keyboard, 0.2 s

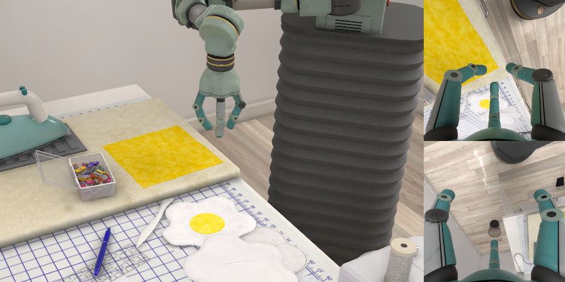R -14 530 1856, 0 100 0, -26 0 -97, 142, tips 0 -82 147, 71 41 147, -71 41 147. L 33 698 1298, 0 100 0, 83 0 55, 38, tips 0 32 146, 21 -12 145, -21 -12 145. Camera 797, 1 49 87, 100 -3 0

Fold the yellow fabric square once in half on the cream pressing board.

L> d1 x14 thumb 0 -2 1 index 3 -1 2 middle -3 -1 2
